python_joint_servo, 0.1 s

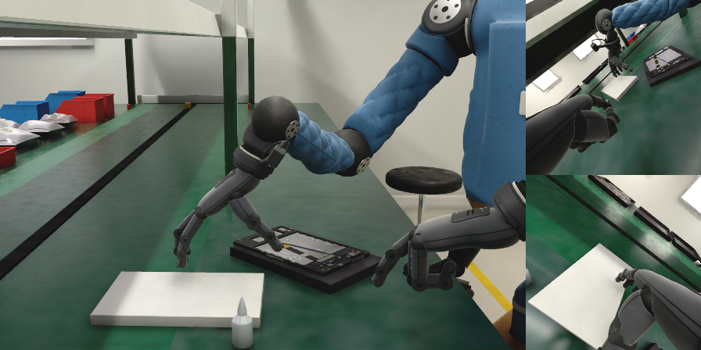R joints 38 22 -17 91 7 -99 58, 587 -327 56, -8 16 -98, 68 -71 -17, 96, tips 17 -28 115, 31 120 114, 6 122 115, -20 122 111. L joints 77 27 -88 86 80 -34 -10, 564 0 84, 8 -17 -98, -41 89 -19, 0, tips 35 -77 95, 30 -110 120, 6 -40 65, -13 -37 59. Torso joints 326. Camera 1127 300 380, -68 -70 -23, -71 70 -1
right.servo_j([0.660, 0.391, -0.297, 1.586, 0.122, -1.723, 1.016])
right.gripper.move(0.096)
right.move_thumb(0.017, -0.028, 0.115)
right.move_index(0.031, 0.120, 0.114)
right.move_middle(0.006, 0.122, 0.115)
right.move_ring(-0.020, 0.122, 0.111)
left.servo_j([1.338, 0.476, -1.534, 1.502, 1.401, -0.596, -0.177])
left.gripper.move(0.000)
left.move_thumb(0.035, -0.077, 0.095)
left.move_index(0.030, -0.110, 0.120)
left.move_middle(0.006, -0.040, 0.065)
left.move_ring(-0.013, -0.037, 0.059)
torso.move(0.326)

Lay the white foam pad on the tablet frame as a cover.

right.servo_j([0.724, 0.379, -0.300, 1.473, 0.124, -1.674, 0.988])
right.move_middle(0.006, 0.121, 0.115)
left.servo_j([1.318, 0.401, -1.548, 1.483, 1.232, -0.577, 0.010])
left.move_thumb(0.035, -0.077, 0.094)
